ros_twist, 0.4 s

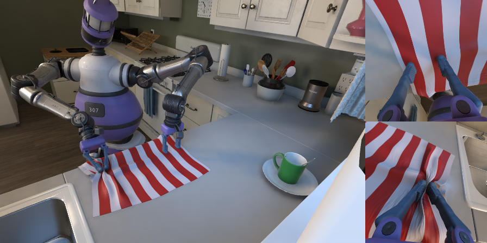R 571 251 933, 57 61 -55, 73 -68 1, 3. L 389 476 936, 0 0 -100, 71 -71 0, 50. Camera 1100 587 1471, -87 -9 -49, -14 99 7

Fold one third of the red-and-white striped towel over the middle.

right_twist: {linear: {x: 0.000, y: 0.000, z: 0.000}, angular: {x: 0.00, y: 0.00, z: 0.00}}
right_gripper: {position: 0.000}
left_twist: {linear: {x: 0.004, y: -0.005, z: -0.022}, angular: {x: 0.00, y: 0.01, z: 0.00}}
left_gripper: {position: 0.037}
